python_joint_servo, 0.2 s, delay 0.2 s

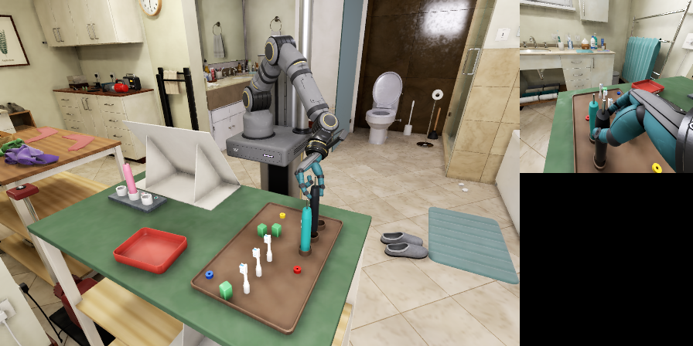R joints -57 39 2 97 97 -43 -3, 451 404 151, 42 51 -75, 78 -63 0, 11, tips 13 23 104, 13 56 105, 5 37 53. Torso joints 583. Base. Camera 1039 601 507, -77 -47 -43, -51 86 -4
arm.servo_j([-0.996, 0.682, 0.029, 1.697, 1.697, -0.750, -0.057])
arm.gripper.move(0.011)
arm.move_thumb(0.013, 0.023, 0.104)
arm.move_index(0.013, 0.056, 0.105)
arm.move_middle(0.005, 0.037, 0.053)
torso.move(0.583)
base.move(0.000, 0.000, 0.000)

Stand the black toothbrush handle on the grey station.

arm.servo_j([-0.969, 0.602, 0.016, 1.779, 1.683, -0.724, -0.059])
arm.gripper.move(0.000)
arm.move_thumb(0.014, 0.038, 0.100)
arm.move_index(0.015, 0.041, 0.100)
